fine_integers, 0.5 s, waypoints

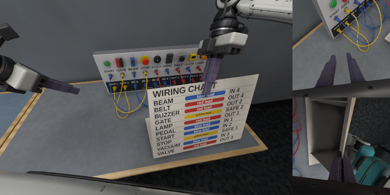R 424 -173 244, -52 5 -85, -83 -26 49, 3. L 402 322 225, 50 -21 -84, -38 -92 0, 30. Base. Head 6 50. Camera 147 8 508, 65 7 -76, 10 -99 0
42447,-17339,24371,21876,-17054,-6551,278,40187,32154,22464,28563,-5688,8457,2961,0,0,0,1009,8640

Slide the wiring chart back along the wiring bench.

42384,-17370,23659,21801,-16978,-6630,0,40179,32171,22457,28557,-5684,8456,2961,10,-3,1,1014,8639
